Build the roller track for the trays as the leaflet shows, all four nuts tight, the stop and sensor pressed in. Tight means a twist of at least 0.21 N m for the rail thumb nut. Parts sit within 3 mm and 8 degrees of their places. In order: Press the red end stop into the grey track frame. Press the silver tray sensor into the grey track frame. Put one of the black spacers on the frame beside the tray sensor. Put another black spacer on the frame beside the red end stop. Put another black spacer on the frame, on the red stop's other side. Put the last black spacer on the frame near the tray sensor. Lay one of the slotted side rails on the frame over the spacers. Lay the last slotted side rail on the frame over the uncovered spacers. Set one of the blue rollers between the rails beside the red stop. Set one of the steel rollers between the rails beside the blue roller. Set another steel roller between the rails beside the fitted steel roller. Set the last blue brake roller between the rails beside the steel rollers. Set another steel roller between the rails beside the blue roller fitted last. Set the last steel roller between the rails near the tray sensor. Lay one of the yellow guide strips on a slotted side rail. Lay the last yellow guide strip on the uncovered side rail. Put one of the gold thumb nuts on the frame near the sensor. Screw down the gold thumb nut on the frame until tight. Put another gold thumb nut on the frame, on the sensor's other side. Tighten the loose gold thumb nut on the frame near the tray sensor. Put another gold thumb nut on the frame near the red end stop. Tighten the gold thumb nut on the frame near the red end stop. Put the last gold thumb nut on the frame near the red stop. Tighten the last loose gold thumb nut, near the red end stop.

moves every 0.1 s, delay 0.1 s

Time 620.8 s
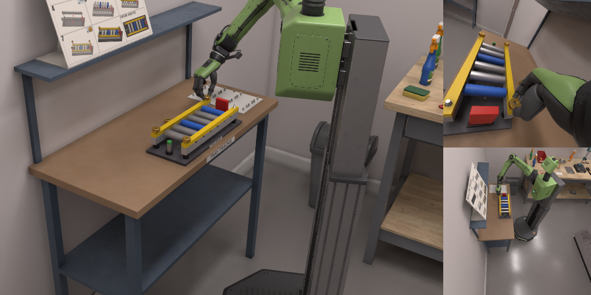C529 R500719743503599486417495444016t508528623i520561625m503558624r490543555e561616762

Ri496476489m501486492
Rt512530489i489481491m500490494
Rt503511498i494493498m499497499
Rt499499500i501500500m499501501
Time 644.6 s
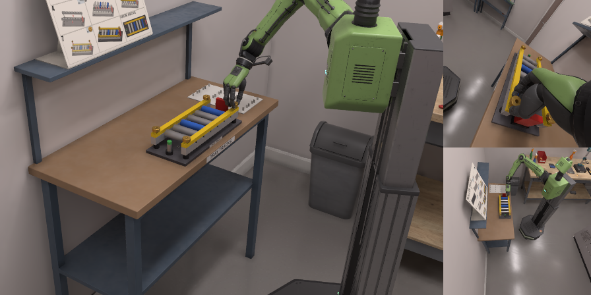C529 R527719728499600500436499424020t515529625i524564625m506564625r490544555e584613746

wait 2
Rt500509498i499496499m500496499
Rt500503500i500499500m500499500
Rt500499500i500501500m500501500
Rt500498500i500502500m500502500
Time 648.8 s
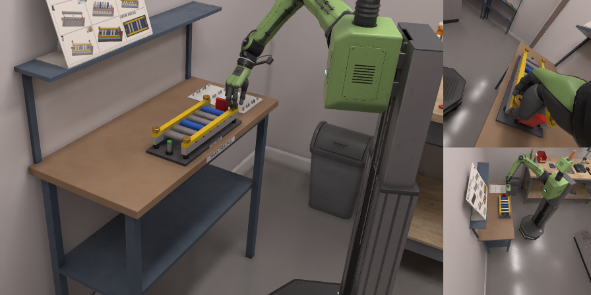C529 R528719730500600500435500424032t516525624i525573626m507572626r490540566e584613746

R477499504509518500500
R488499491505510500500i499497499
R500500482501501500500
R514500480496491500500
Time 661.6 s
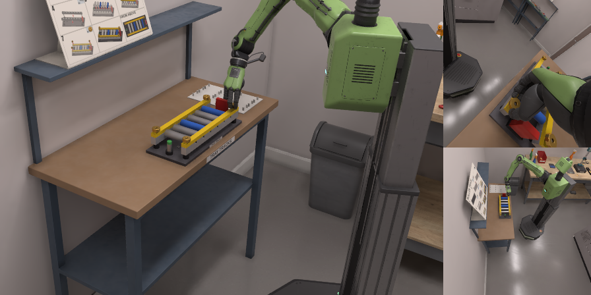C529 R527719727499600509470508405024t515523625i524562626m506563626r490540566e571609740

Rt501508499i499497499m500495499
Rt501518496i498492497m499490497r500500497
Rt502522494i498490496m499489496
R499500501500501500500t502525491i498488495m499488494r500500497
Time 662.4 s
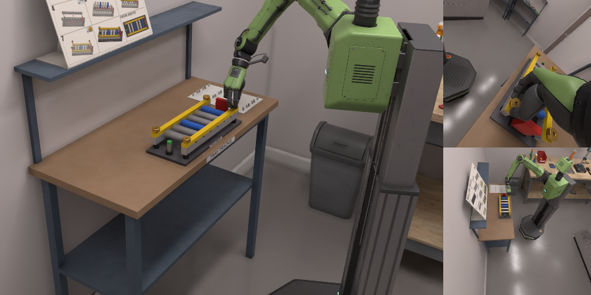C529 R528719727499600505452504412018t512527624i525559625m507563625r490540560e577610743

R499501500496520500500t507538484i496483493m498479490
R499501500495520500500t509534486i497484494m498480491r500501498
R499501501494520499500t511536485m497479490r500501498
R499501502493520498500t512538483i496485493m497479489
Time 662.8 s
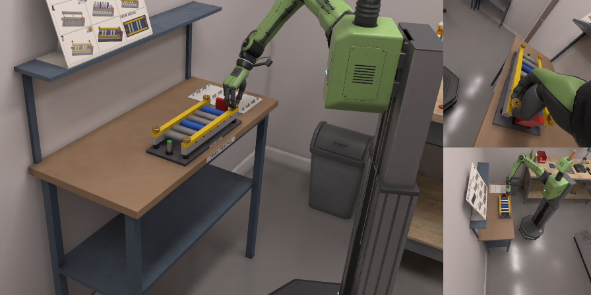C529 R527719727500600498429499430017t509528624i525558625m508562625r490542557e586614746

R499501501493519497500r500501499
R499501501492519497500t513538483m494478488r500501499
R499501502492519496500t515538483i496484493
R498501502492517496500
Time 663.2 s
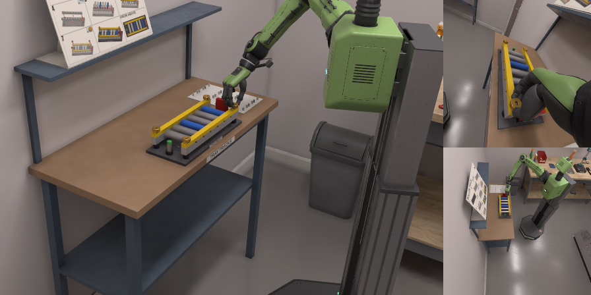C529 R527719727503599487412496453017t509528623i523559625m502561625r490543556e591617748

R498501501494510497500t515537483i497481492m503481490
R499501500497504499500m504484492
hold
Rm498482490
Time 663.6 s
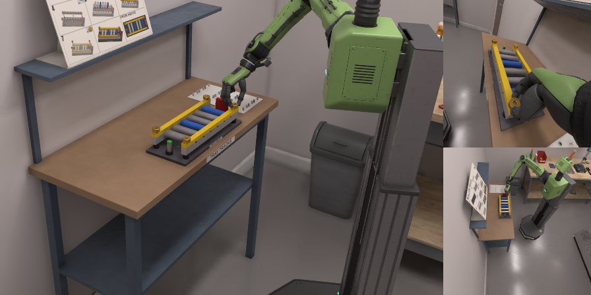C529 R526719728503598481408496461018t513527624i523561626m505559624r490543556e593618748

Rt509529490i498484494m501487494
R501501497t503510498i500494498m501496498
Rt500499500i500501500m501501500
Rt500498500i499502500m500503500
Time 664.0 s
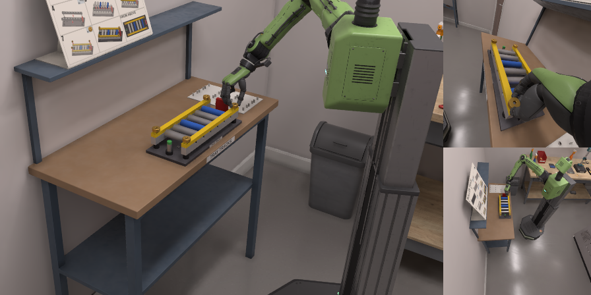C529 R526719728503598481408496461020t512525624i523562626m505560624r490543556e593618748

Rt501498500i499503500m500504500
Rt501497500i500504500m500504500
Rt502493500i500510500m500510501r500498504
Rt502494500i501509500m501509501r500497506
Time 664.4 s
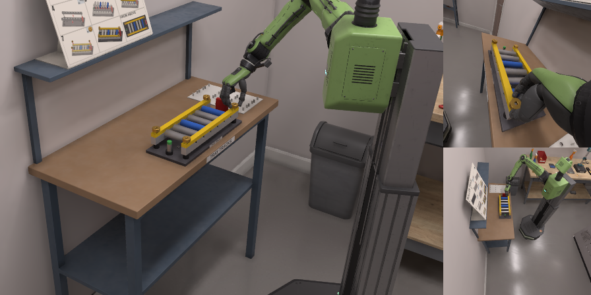C529 R527719727503598481408496461031t513520624i523567626m505566625r490542557e593618748

Rt502499500r500498508
Rm501503500
R500500500501498500500t500503501r500500504
R501499500505488501500
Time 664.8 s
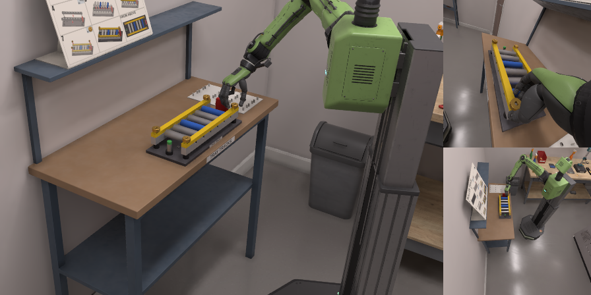C529 R527719727503598481408496460039t515519624i524573626m506573625r490540565e593618748

R502498500508477502500t500501500
R502498500509472503500
R502498499509471503500
R501499498509471503500
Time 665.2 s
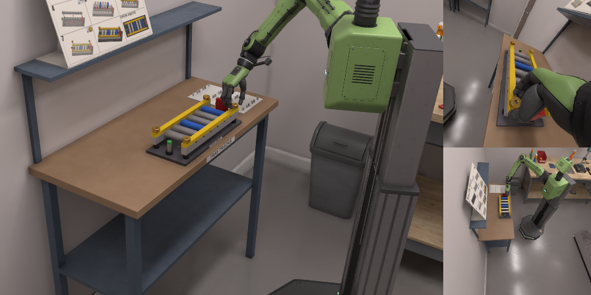C529 R528719728504600496430500429038t515520624i524573626m506573625r490540566e584613746

R501499498508472503500
R500500497507472503500
R499501496506474502500t500504500i500494500m500496500
R499501497503484501500m500495500
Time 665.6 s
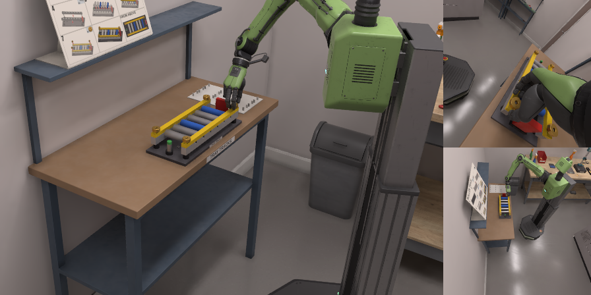C529 R528719727499600508464507407036t515521624i524572626m506573625r490540566e573609741

Rt500504500i500493499m500495500
R500500500500499500500t500504500i500493499m500495500
Rt500499500m500495500
Ri500496500m500495500
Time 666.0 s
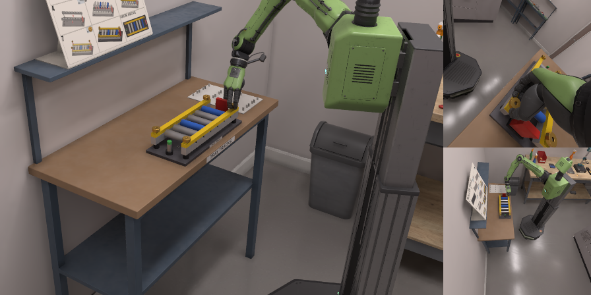C529 R528719727499600509469508405024t515525624i524563625m506566625r490540566e571609740

Ri500496500m500495500
Ri500496500m500495500
Rt501507499i499498499m500497498
R500500501t502523494i498492497m499491495r500501498
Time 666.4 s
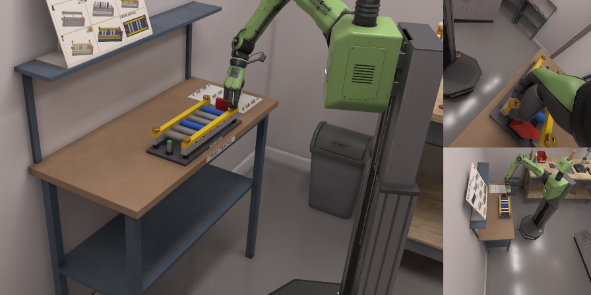C529 R527719726499600509469508405023t515523624i524561625m507562626r490540566e571609740

Rt504535487i497485494m499484492r500500497
Rt504538484i497481492m499481491r500500497
R500500500500501500500i497480491m499480490r500500497
R500500500499506501500r500500497
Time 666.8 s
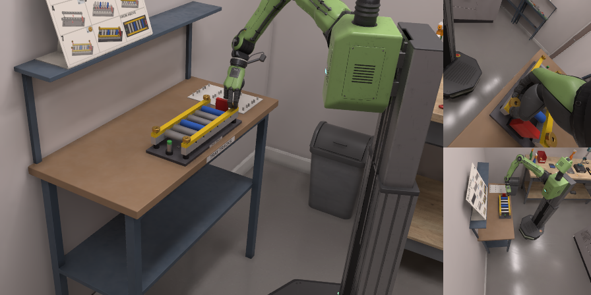C529 R527719727499600509468508406019t515527624i523560625m507562625r490540562e572609740

R500500500498512501500i497480492r500500497
R500500500497515500500i498481492r500501497
R500500500497515500500
R499501500497514500500t507537484r500501498
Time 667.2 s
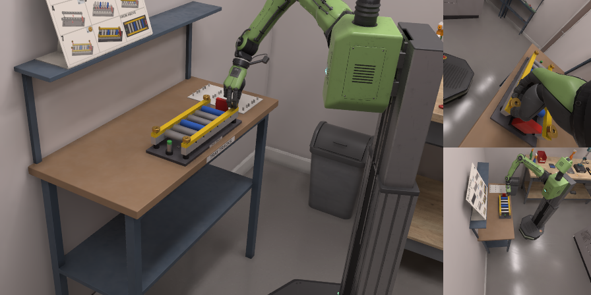C529 R527719727500600505450504413018t512527624i525558624m508562625r490541558e578610743

R500501500497514500500i495484493r500501498
R500501500496514500500
R500501500496515500500t511537484m497479490r500501499
R499501501496515499500
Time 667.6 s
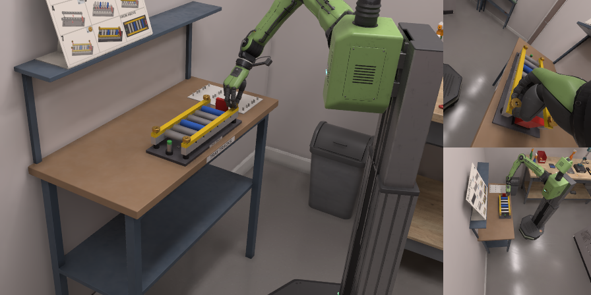C529 R528719727500600500433500425017t508527623i524558624m509563625r490542556e584613746

R499501501495514499500t515537483m496478489
R499502501495514498500
R498502502495514498500t518538483
R498501501494514498500
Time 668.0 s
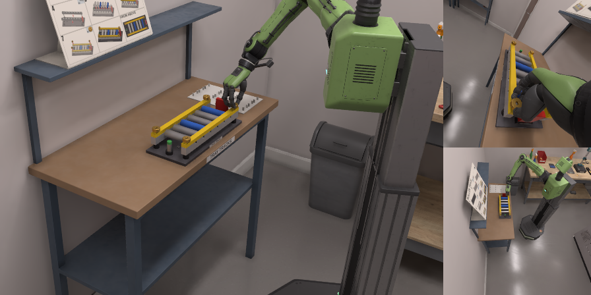C529 R527719727501600493420497440015t507529623i524558625m501560625r490543556e589615747

R498501501494514497500t518536484i496482492m504482491
R498501501494514497500
R498501501494513497500t519537483i496481491
R501501498495508498500
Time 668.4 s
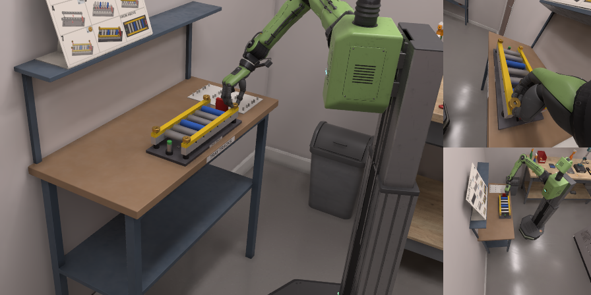C529 R526719728503599484410496457017t509528623i524560625m508560625r490543556e592617748

Rt518538483m497481490
hold
Rt518537483i495479491m495480489
Rt514529490i496484493m494483491
